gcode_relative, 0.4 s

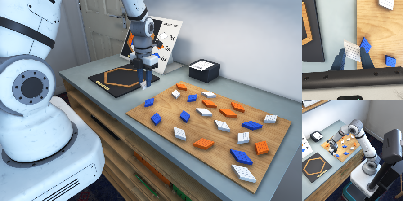R 493 127 92, 0 -1 -100, 14 -99 1, 33. Base. Camera 36 -431 466, 55 63 -54, 74 -67 -2

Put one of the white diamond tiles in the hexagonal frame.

G91 G1 X-7.2 Y59.7 Z0.2 A-0.2 B-0.1 C15.2 S30.5
